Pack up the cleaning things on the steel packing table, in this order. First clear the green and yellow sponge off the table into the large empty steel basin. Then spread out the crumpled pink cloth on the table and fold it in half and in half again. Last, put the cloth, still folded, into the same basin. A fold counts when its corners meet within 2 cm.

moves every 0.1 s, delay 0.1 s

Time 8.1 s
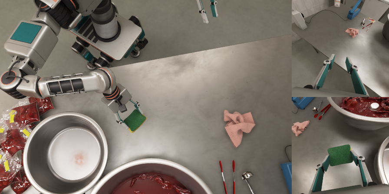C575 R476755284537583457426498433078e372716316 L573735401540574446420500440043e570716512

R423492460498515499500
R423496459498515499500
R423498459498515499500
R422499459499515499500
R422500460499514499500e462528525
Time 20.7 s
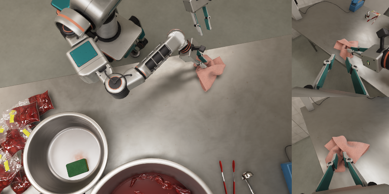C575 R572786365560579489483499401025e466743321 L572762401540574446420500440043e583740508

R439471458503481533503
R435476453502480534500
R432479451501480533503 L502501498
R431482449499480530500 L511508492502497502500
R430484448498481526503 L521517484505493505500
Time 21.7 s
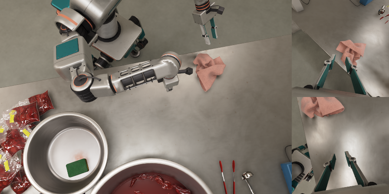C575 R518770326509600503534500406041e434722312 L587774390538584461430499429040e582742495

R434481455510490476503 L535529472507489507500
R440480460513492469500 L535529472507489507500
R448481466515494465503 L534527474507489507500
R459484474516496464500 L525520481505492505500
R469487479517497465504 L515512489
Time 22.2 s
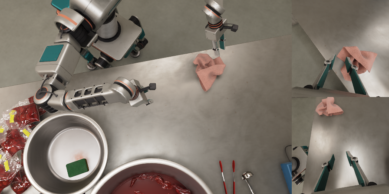C575 R498764313544588520543499410047e393740306 L598783381534590474440500420040e577743480

R481490484516498468500
R490492488515499471500
R496496492510500480500 L501501500
hold
R500499498
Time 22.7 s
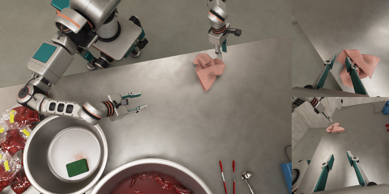C575 R493761309570563534544499410051e373751312 L600785380534591475441500419040e577744478

R500500500501500498500
hold
hold
hold
R500500500 L503514496
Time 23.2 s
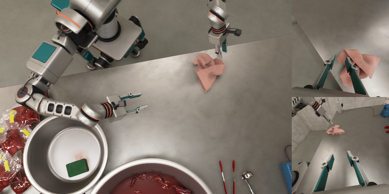C575 R493761309571562534544499410051e372752312 L600785380534591475441500419040e577744478

L505527493
L506536493
L505534494
L503528497
L500523498
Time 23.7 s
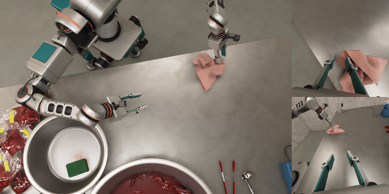C575 R493761309571562534544499410051e372752312 L602796378534591475441500419040e577750477

L499517498
L498510496500500500485
L496508495
L495507494501500501473
L495507494
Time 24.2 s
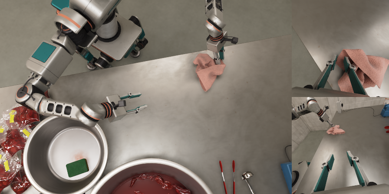C575 R493761309571562534544499410051e372752312 L600798376534590474441499419013e576752476

L496507495501500500494
L496507495501500500494
L497507497
L498508498
L499508499
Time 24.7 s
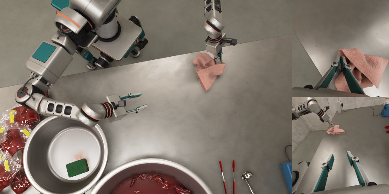C575 R493761309571562534544499410051e372752312 L600798374535590474441500419005e576752474

hold
hold
L494488499
L489468497
L485447496
L483431496
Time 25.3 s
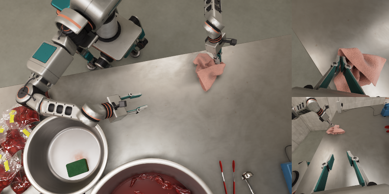C575 R493761309571562534544499410051e373752312 L597789374534590475441500419005e575748473

L480430497499501499500
L477436495499501499500
L472440493497503497500
L465441492496504495500
L458444491493507493500
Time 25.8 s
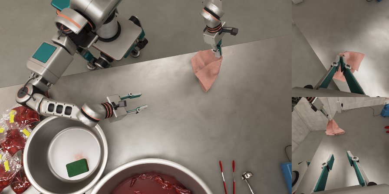C575 R493761309571562534544499410051e372752312 L588766372536589471439499421005e570731471

L454450490492508491500
L451454488491509490500
L449455488490509489500
L447456488489510489500
L446456488489510489500
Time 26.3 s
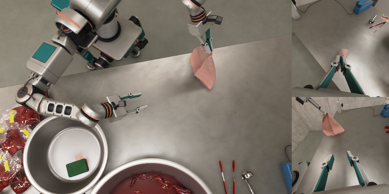C575 R493761309571562534544499410051e372752312 L569747368543579457430499428005e567722472

L446457488489510489500
L447458487490510490500e483474495
L453463489492508491500e484476497
L460471491494506494500e484479495
L467479493496504496500e485483494
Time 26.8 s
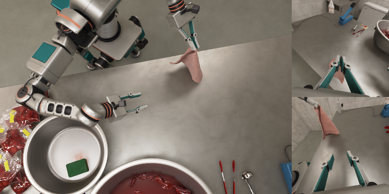C575 R493761309571562534544499410051e373752312 L550731363547567442422500437005e561713470

L471484493
L479490495
L488495497499501500500
L496499499
hold
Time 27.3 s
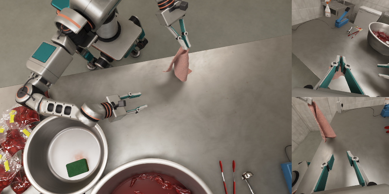C575 R493761309571562534544499410051e372752312 L542727362547564440421500439005e557709468

hold
hold
hold
hold
hold
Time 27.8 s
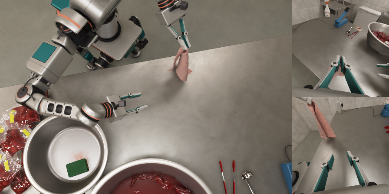C575 R493761309571562534544499410051e372752312 L542727362547564439421500439005e557709468

hold
hold
hold
hold
hold
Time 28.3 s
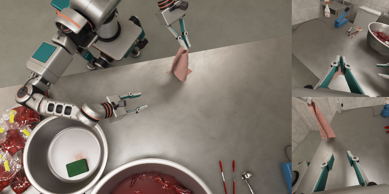C575 R493761309571562534544499410051e372752312 L542727362547564439421500439005e557709468

hold
hold
hold
hold
hold
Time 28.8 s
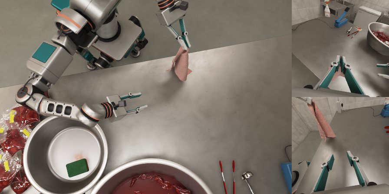C575 R493761309571562534544499410051e372752312 L542727362547564439421500439005e557709468

hold
hold
hold
hold
hold
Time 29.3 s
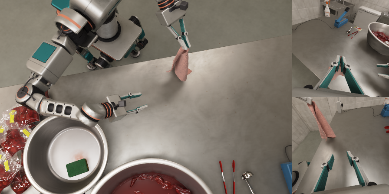C575 R493761309571562534544499410051e372752312 L542727362547564439421500439005e557709468

hold
hold
hold
hold
hold
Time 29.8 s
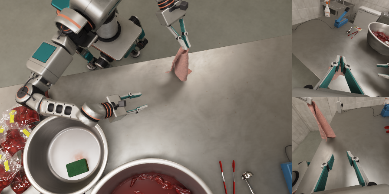C575 R493761309571562534544499410051e372752312 L542727362547564439421500439005e557709468

hold
hold
hold
hold
hold
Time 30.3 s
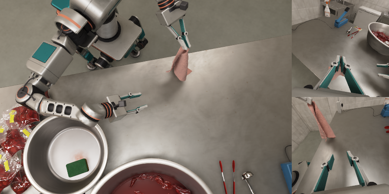C575 R493761309571562534544499410051e372752312 L542727362547564439421500439005e557709468

hold
hold
hold
hold
hold
hold
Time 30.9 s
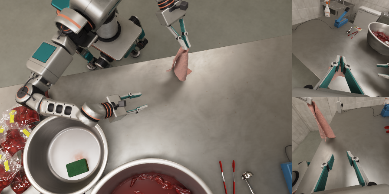C575 R493761309571562534544499410051e372752312 L542727362547564439421500439005e557709468

hold
hold
hold
hold
hold
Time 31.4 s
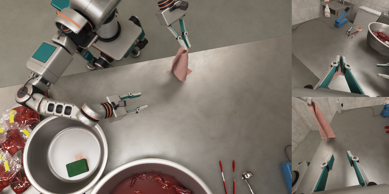C575 R493761309571562534544499410051e372752312 L542727362547564439421500439005e557709468

hold
hold
hold
hold
hold
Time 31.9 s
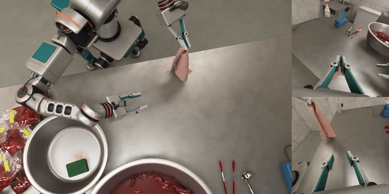C575 R493761309571562534544499410051e372752312 L542727362547564439421500439005e557709468

hold
hold
hold
hold
hold
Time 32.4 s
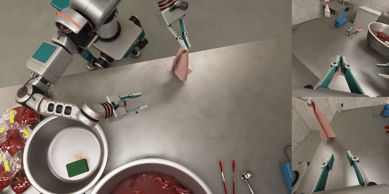C575 R493761309571562534544499410051e372752312 L542727362547564439421500439005e557709468

hold
hold
hold
hold
hold
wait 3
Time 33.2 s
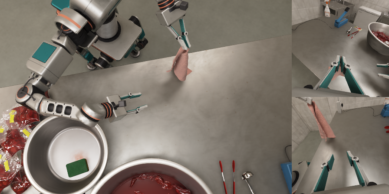C575 R493761309571562534544499410051e372752312 L542727362547564439421500439005e557709468

hold
hold
hold
hold
hold
R513509518500495501497
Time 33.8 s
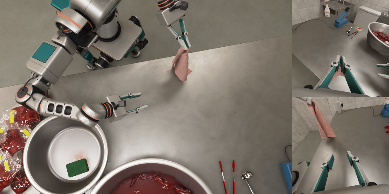C575 R493761309571562534544499410051e372752312 L542727362547564439421500439005e557709468

R526519537499490502500
R538527554498486503495e531491487
R542531560498484503494
R542530561498484502500
R541530561498483502500
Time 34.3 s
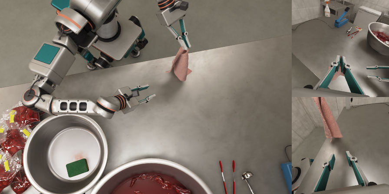C575 R507771328561565545560499420043e384749308 L542727362547564439421500439005e557709468

R542529560498484502500
R541526558498486502500e556494490
R538519551499490501500e551493493
R534511543
R532505537
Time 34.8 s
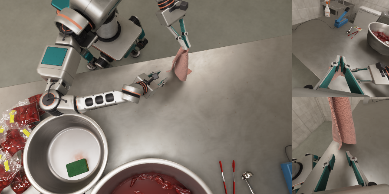C575 R521779347552567553571500430043e404746303 L542727362547564439421500439005e557709468

R529502532500499500460
R521500523500500500460
R512499513500500500460
hold
R501500501500500500472
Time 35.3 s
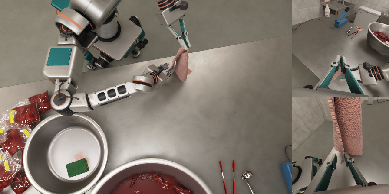C575 R529779356551567553572500431003e414745303 L542727362547564439421500439005e557709468

hold
hold
R500499500
hold
hold
R500500500
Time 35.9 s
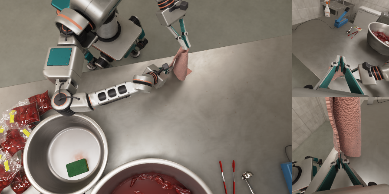C575 R529779356551567553572500431003e414745303 L542727362547564439421500439005e557709468

hold
hold
hold
hold
hold
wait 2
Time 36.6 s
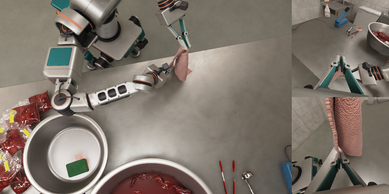C575 R529779356551567553572500431003e414745303 L542727362547564439421500439005e557709468

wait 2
R502490483500507500500 L505499497500502500500
R504481465500514499500 L511497495500503500500
R505472450500520499500 L516496493501505500500
R506469445500522500500 L517496492501505500500
R506467444500523500500 L517497490501506500500
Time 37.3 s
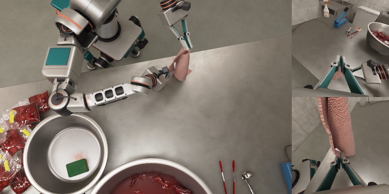C575 R530773344560567544560500420003e409743303 L546726360544565438419500442005e559711468

R508465444500524500500e488486503 L517498489500506500500
R508464445500524500500e491482504 L516499488500506501500
R509462446500524500500e495481504 L515500487500506501500
R510461447499525500500 L514502486500506501500
R511460449499525500500 L514504484500506500500
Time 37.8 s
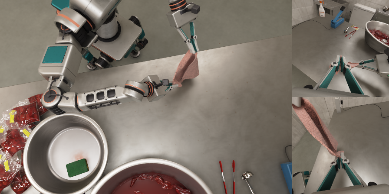C575 R533760325569567526535500406003e406737305 L551726356539565436415500448005e560714468

R512458450499525500500 L513505481501506500500
R512456452500525499500 L512504480500506500500
R513454453500525499500 L510505478500506500500
R514454454500525499500 L510507476500506500500
R515454455499525500500 L511509474501506500500
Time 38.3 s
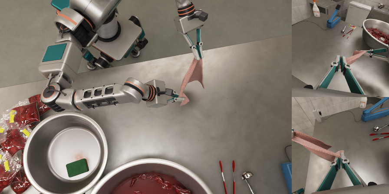C575 R537744306574567503503500400003e411729307 L556727348534566433411500455005e560719464

R515454458499525500500 L510508474501506500500
R510465470499519499500 L507506481500504500490
hold
R501492490
hold
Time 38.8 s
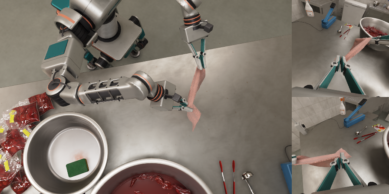C575 R542730294572567484479499402003e418721310 L558730340529566431408500461004e558722459

hold
hold
hold
hold
hold
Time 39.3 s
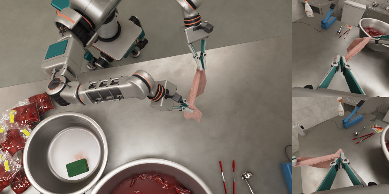C575 R542730294572567483478499402003e418721310 L558730339529566431408499461004e558722459

hold
hold
hold
hold
hold
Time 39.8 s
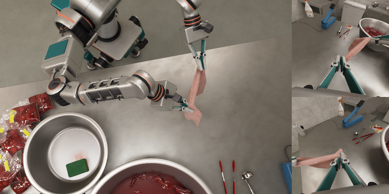C575 R542730294572567483478499402003e418721310 L558730339529566431408499461004e558722459

hold
hold
hold
hold
hold
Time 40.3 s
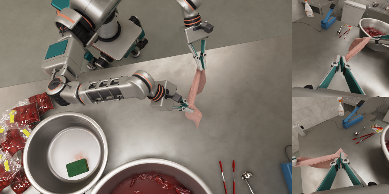C575 R542730294572567483478499402003e418721310 L558730339529566431408499461004e558722459

hold
hold
hold
hold
hold
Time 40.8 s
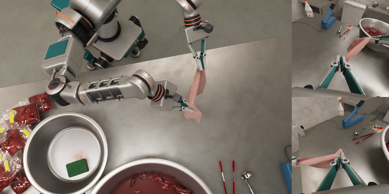C575 R542730294572567483478499402003e418721310 L558730339529566431408499461004e558722459

hold
hold
hold
hold
hold
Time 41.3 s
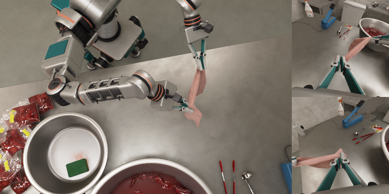C575 R542730294572567483478499402003e418721310 L558730339529566431408499461004e558722459

hold
R491517497501501502500 L495519506503503501500
R484535498501502504500e483511495 L489537509505506501500
R475550500502502506500e474516493 L481552512507509502500
R469554501502503507500 L475557514509509502500
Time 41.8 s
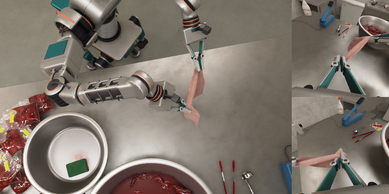C575 R539738294570569482477499403003e415723309 L555737340525567431406500465004e561726460

R464552504503503507500 L469555516510510502500
R459549506503504508500 L464552518511510502500
R457549507504504509500 L462551518512510502500
R456548507504504510500 L460552518513509502500
R456547508504504510500 L459551519514509502500e499515492
